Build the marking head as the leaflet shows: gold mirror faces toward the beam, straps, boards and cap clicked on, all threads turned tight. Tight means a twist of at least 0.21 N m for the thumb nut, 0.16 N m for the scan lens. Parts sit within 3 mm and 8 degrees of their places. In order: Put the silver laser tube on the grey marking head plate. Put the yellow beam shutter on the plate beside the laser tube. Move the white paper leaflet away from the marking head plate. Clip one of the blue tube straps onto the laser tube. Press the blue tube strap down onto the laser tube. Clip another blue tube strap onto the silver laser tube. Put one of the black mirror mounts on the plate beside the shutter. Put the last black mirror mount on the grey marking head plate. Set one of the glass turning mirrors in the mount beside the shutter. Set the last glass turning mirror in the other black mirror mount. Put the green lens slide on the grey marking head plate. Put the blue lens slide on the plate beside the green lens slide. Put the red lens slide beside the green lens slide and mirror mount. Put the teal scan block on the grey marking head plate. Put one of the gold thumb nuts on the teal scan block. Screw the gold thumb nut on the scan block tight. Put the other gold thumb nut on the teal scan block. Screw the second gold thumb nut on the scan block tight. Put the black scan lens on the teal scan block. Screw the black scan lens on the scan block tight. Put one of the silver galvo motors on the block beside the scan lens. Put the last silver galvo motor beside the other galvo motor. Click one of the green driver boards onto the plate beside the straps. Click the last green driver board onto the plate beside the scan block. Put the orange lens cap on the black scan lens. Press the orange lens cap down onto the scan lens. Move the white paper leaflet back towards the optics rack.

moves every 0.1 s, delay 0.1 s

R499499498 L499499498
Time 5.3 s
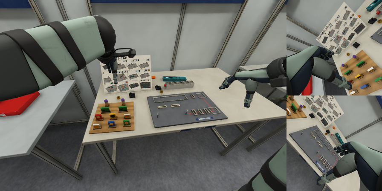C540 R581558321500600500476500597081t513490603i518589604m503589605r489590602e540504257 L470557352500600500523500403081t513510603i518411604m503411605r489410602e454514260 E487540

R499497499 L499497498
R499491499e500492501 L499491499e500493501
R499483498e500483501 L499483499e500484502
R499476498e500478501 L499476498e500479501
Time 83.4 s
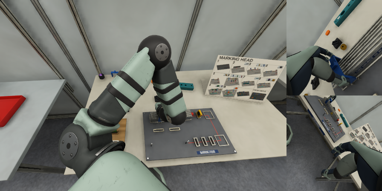C551 R637617206500600500474500597051t512508604i520571605m505571605r492534556e601526194 L527641329498600502507502400048t513504605i513425606m506462553r492464547e507537316 E540552

hold
hold
L498500498501501500500
L497501496501501499500
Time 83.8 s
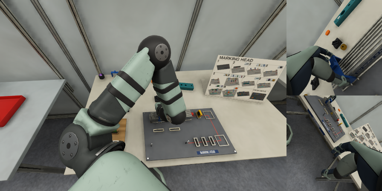C551 R637617206500600500474500597051t512508604i520571605m505571605r492534556e601526194 L527642329498600502507502400048t513504605i513425606m506462553r492464547e507537316 E540552

hold
L498501499
L498503500
L499507500
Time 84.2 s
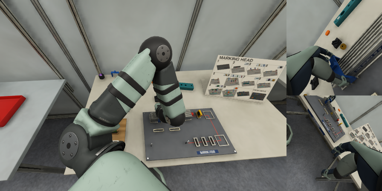C551 R637617206500600500474500597051t512508604i520571605m505571605r492534556e601526194 L526642329498600502506503400048t513504605i513425606m506462553r492464547e508538316 E540552

L499510499
L499510499
L498506499
Lt501487502i500515500
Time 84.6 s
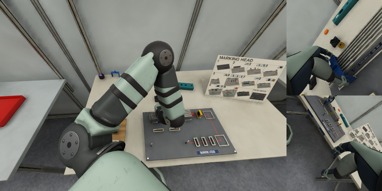C551 R637617206500600500474500597051t512508604i520571605m505571605r492534556e601526194 L526646328498600503506503400048t513504605i513425606m506462553r492464547e510541316 E540552

hold
L499500499
Lt501484501i501521498
L498504500t501472500i503532495m500500501r500500501
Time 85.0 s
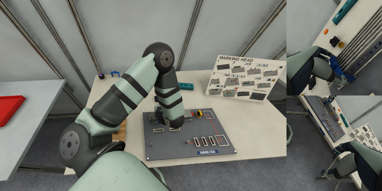C551 R637617205500600500474500597051t512508604i520571605m505571605r492534556e601526194 L526647328498600502506503400048t513503605i513424606m506462553r492464547e510541316 E540552

L498508500t501465498i503538492
L498507499t501464498i503538492
Lm500500499
L497504499i505537493r500500499
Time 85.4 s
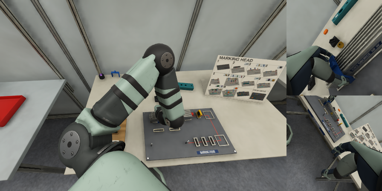C551 R637617206500600500474500597051t512508604i520571605m505571605r492534556e602526194 L526647329499600503506503400046t512502605i511425605m506462554r492464547e511542317 E540552

L497502498
hold
hold
Li503538492
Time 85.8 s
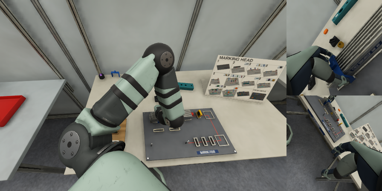C551 R637617206500600500474500597051t512508604i520571605m505571605r492534556e602526194 L526647329499600503507503400046t513502605i513425606m506462553r492464547e511542316 E540552

hold
Lt500473500i501529496
L499502498t500491501i500510500
Lt500501500i501500500
L498501499i501500500
L498500499t500501500i501500500
Lt500501500
L499499500t500503500i500499501
Lt500506499i500493500m500501503r500501503
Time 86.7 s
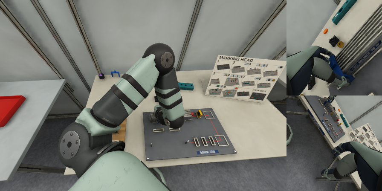C551 R637617205500600500474500597051t512508604i520571605m505571605r492534556e601526194 L526647328498600502506503400050t513505605i514421605m506462553r492464547e511542316 E540552

Li500489498m500500505r500502505
Lt500503499i500492498m500500505r500502505
Lm500500505r500501505
Lt499499500i499506501m500501505r500500505
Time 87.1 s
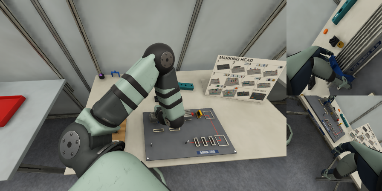C551 R637617206500600500474500597051t512508604i520571605m505571605r492534556e601526194 L526647328498600502506502400061t513510603i513411604m506463558r492466552e511542316 E540552

Lt499495501i499505501r500500503
Lt500492501i500504501
Lt500492501i500504501
Lt500494500i500507500
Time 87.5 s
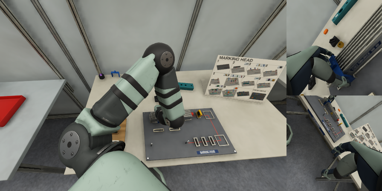C551 R637617206500600500474500597051t512508604i520571605m505571605r492534556e601526194 L526647329498600503506503400051t513504604i513416605m506464560r492466555e511542316 E540552

Lt499500500
Li500504500
Lt500485501i500511501r500500499
Lt501470499i501525500m500499499r500500498
Lt503460495i503536495m500500498r500500497
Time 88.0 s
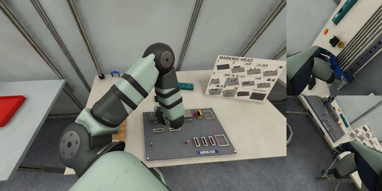C551 R636617206500600500474500597051t512508604i520571605m505571605r492534556e601526194 L526647328498600503506503400046t512501604i513423605m506464560r492466555e511542316 E540552

Lt502461495i503536495m500500497
L498503500t502461494i503537494r500500498
L499506500m500500497r500500498
L499508500r500500498
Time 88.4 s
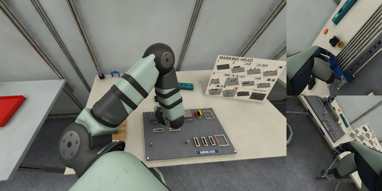C551 R637617206500600500474500597051t512508604i520571605m505571605r492534556e601526194 L526647329499600503506503400044t512500605i513423606m506464557r492466552e511542317 E540552

L498510500500500500500
Li503536494m500500498r500500498
hold
L498506500
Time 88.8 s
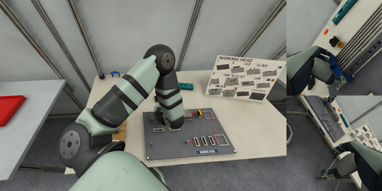C551 R637617206500600500474500597051t512508604i520571605m505571605r492534556e602526195 L526648329499600503506503400044t512500604i512423605m506464555r492466549e511543317 E540552

L498503499m500499499r500499499
L498502499
hold
Lm500499499r500499499
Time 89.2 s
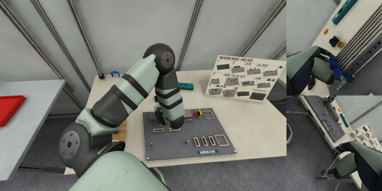C551 R637617206500600500474500597051t512508604i520571605m505571605r492534556e601526194 L526647328499600503506503400045t512500604i512424605m506463553r492465548e511542316 E540552

hold
Lt502470498i502528498
Lt501490501i501509501
L498502499t500501500i500499500m500501501r500501501
L498501499
L498500499
L498499500t500501500i500501500
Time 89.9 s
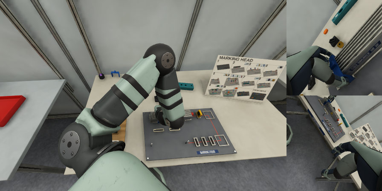C551 R637617206500600500474500597051t512508604i520571605m505571605r492534556e601526194 L526647328499600503506503400048t512503604i512421605m506463553r492465548e511542316 E540552

L498498500t500503500i500498500
Lt500506500i500494500m500500502r500500502
Lt501507499i501491498m500500505r500501504
Lm500501506r500501505
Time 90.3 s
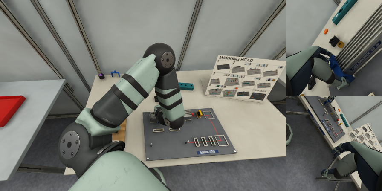C551 R636617205500600500474500597051t512508604i520571605m505571605r492534556e601526194 L526647328498600503506503400053t512506604i512418605m506463554r492466549e511542316 E540552

Lm500500505r500500504
Lm500500504r500500503
Li500496499
Lm499500502
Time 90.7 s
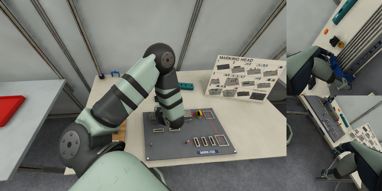C551 R637617206500600500474500597051t512508604i520571605m505571605r492534556e601526194 L526647328498600503506503400059t513511603i513414605m506464560r492466554e511542316 E540552

Li500497499m499499502
Lm499499502
Lm500499503
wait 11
Lm500499503
hold
hold
hold
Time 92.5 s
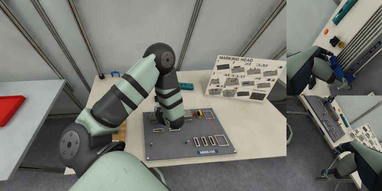C551 R637617206500600500474500597051t512508604i520571605m505571605r492534556e601526194 L526647328498600503506503400061t513511603i513411604m505464562r492466555e511541316 E540552

hold
hold
hold
hold
hold
hold
hold
hold
Lm500500502
hold
hold
hold
Lm500499502
hold
hold
hold
hold
hold
hold
hold
hold
hold
hold
hold
Lm499499501
hold
hold
Lm500499502
hold
hold
hold
hold
hold
hold
hold
Lm501500502
hold
hold
hold
hold
hold
hold
hold
Lm499500502
hold
hold
hold
hold
Lm500499502
hold
hold
hold
hold
hold
hold
hold
hold
hold
hold
hold
Lm500499501
hold
hold
hold
hold
Lm500500502
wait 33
Lm500499502
hold
hold
hold
hold
Lm500500502
hold
hold
hold
hold
hold
hold
hold
hold
hold
Lm500499502
hold
hold
hold
L499492500
L498482501
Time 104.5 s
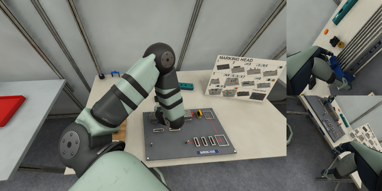C551 R637617206500600500474500597051t512508604i520571605m505571605r492534556e601526194 L526647328498600503506503400061t513511603i513411604m505464562r492466555e511541316 E540552

L495470505500498499500m500500499
L490465511500496498500e470473505
L480473523500492496500e463481514
L470487533501488495500e462492521
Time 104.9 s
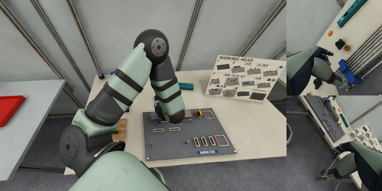C551 R636617206500600500474500597051t512508604i520571605m505571605r492534556e601526194 L524636331500600503509503400061t513511603i513411604m505463563r492466555e503532316 E540552

L465495537501485494500
L463498537501484493500
L461498542502483493500
L460499547503482493500
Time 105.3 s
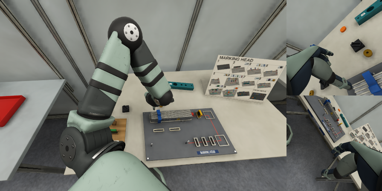C552 R637617206500600500474500597051t512508604i520571605m505571605r492534556e601526194 L511632345508600505529502404061t513511603i513411604m505463563r492466555e486530325 E540552

L457500550504481492500
L455501550504481492500e453512514
L454502549505481493500e457514511
L455501549505481493500e464515508
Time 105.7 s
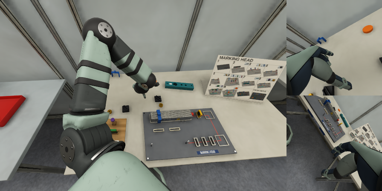C551 R637617205500600500474500597051t512508604i520571605m505571605r492534556e602526194 L494632366516598512554502416061t513511603i513411604m505463563r492466555e465533331 E540552

L457499548506480494500e470513505
L457497548507480494500
L458497548507481494500
L458498549507481495500
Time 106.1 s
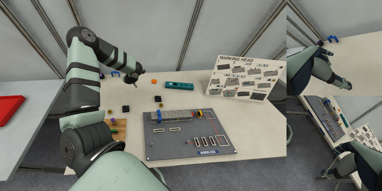C552 R637617205500600500474500597051t512508604i520571605m505571605r492534556e602526193 L476632387520595525576501435061t513511603i513411604m505463563r492466555e452538334 E540552

L457500547507481496500
L457500545508481496500
L460500544508482496500
L464500542508483497500
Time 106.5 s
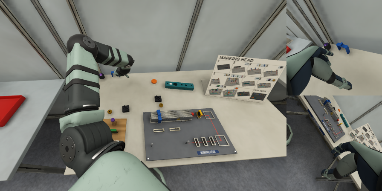C552 R637617205500600500474500597051t512508604i520571605m505571605r492534556e602526193 L458631408517590540591501459061t513511603i513411604m505463563r492466555e449545336 E540552

L468500539507484498500
L471500536506485498500
L473503532506487499500
L475507529506488499500
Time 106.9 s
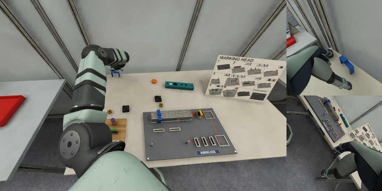C552 R637617205500600500474500597051t512508604i520571605m505571605r492534556e602526193 L443632426509585551598500482061t513511603i513411604m505463563r492466555e455556341 E540552

L483512521505492500500
L493516511
L498512503501499500500
L499505499
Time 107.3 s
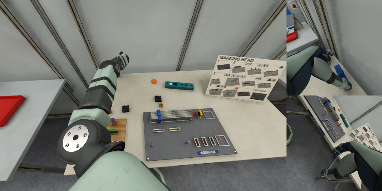C552 R637617205500600500474500597051t512508604i520571605m505571605r492534556e602526193 L436637435503582557600500494061t513511603i513411604m505463563r492466555e463574343 E540552

hold
hold
hold
hold
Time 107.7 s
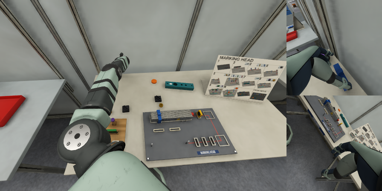C552 R637617205500600500474500597051t512508604i520571605m505571605r492534556e602526193 L436639436503582557600500494061t513511603i513411604m505463563r492466555e464576343 E540552

hold
L499498498
L499498497
hold
hold
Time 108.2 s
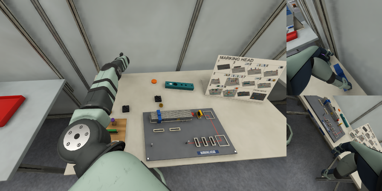C552 R637617205500600500474500597051t512508604i520571605m505571605r492534556e602526193 L436638435503582557600500494061t513511603i513411604m505463563r492466555e464576343 E540552

hold
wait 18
L501507498
L502516498
L502522498
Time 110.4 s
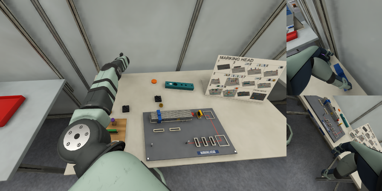C552 R637617205500600500474500597051t512508604i520571605m505571605r492534556e602526193 L436639435503582557600500494061t513511603i513411604m505463563r492466555e464577343 E540552

L501522499
L500520499
L499516498
L500509498
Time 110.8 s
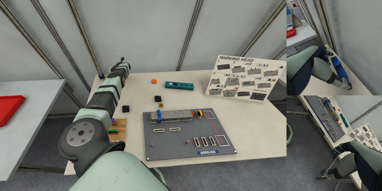C552 R637617205500600500474500597051t512508604i520571605m505571605r492534556e602526193 L437649435503582557600500494061t513511603i513411604m505463563r492466555e467589341 E540552

hold
hold
hold
hold
hold
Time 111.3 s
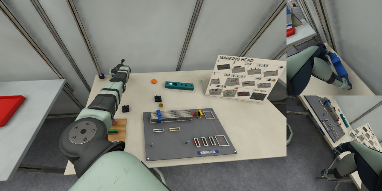C552 R637617205500600500474500597051t512508604i520571605m505571605r492534556e602526193 L437651435503582557600500494061t513511603i513411604m505463563r492466555e467594340 E540552

L499499497e500493502
Le500492502
hold
hold
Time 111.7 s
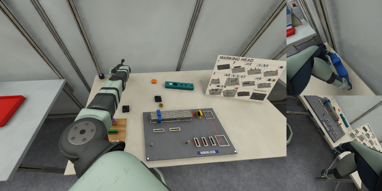C552 R637617205500600500474500597051t512508604i520571605m505571605r492534556e602526193 L437652435503582557600500494061t513511603i513411604m505463563r492466555e467592340 E540552

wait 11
Lt500494501i500501500
Lt500490501i500504501
Lt500491501i500505501
hold
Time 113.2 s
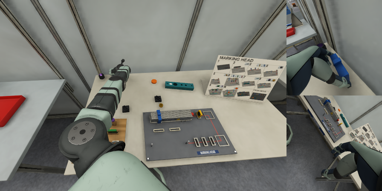C552 R637617205500600500474500597051t512508604i520571605m505571605r492534556e602526193 L437652435503582557600500494054t513506604i513415605m505463563r492466555e467592340 E540552

Lt500494501i500504501m500500499
Lt500488502i500509502m500500497r500499498
Lt500482502i500513502r500500497
Lm500500497
Lt500483501m500500497r500500498
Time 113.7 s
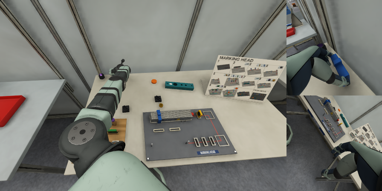C552 R637617205500600500474500597051t512508604i520571605m505571605r492534556e602526193 L437651435503582557600500494050t513503604i513419606m505463560r492466553e467592340 E540552

L499494498r500500498
L500487498m500500497r500500498
L500481498
L499480498t501482501m500500498r500500498
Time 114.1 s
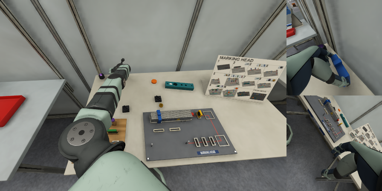C552 R637617205500600500474500597051t512508604i520571605m505571605r492534556e602526193 L437649435503582557600500494050t512504604i513420606m505463557r492466551e467587341 E540552

L499485498m500500498r500499498
hold
Lt502482502m500500498r500499499
hold
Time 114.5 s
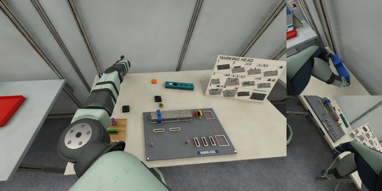C552 R637617205500600500474500597051t512508604i520571605m505571605r492534556e602526193 L437644435503582557600500494050t512504604i513420606m505463554r492465548e466580343 E540552

L500499498
Li500509501m500499499r500499499
B500498501
B500492504
